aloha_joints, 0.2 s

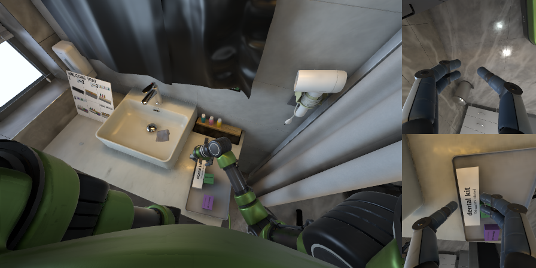R joints -32 -7 113 32 -79 129, 373 30 903, 1 3 -100, -10 -99 -3, 41, tips 0 -30 146, 12 28 146, -12 28 146. L joints 89 -19 98 -19 -94 -25, 47 480 743, 0 34 -94, -51 -81 -30, 30, tips 0 24 145, 12 -23 146, -12 -23 146. Torso joints 703. Base. Camera 97 7 1692, 49 5 -87, 9 -100 0
[1.560, -0.339, 1.710, -0.332, -1.643, -0.444, 0.24, 0.000, 0.024, 0.145, 0.012, -0.023, 0.146, -0.012, -0.023, 0.146, -0.551, -0.119, 1.965, 0.563, -1.381, 2.248, 0.32, 0.000, -0.030, 0.146, 0.012, 0.028, 0.146, -0.012, 0.028, 0.146, 0.703, 0.000, 0.000, 0.000]

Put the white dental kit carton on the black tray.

[1.560, -0.339, 1.710, -0.332, -1.643, -0.444, 0.23, 0.000, 0.024, 0.145, 0.012, -0.023, 0.146, -0.012, -0.022, 0.146, -0.552, -0.124, 1.931, 0.567, -1.348, 2.227, 0.42, 0.000, -0.038, 0.146, 0.012, 0.037, 0.146, -0.012, 0.037, 0.146, 0.703, 0.000, 0.000, 0.000]
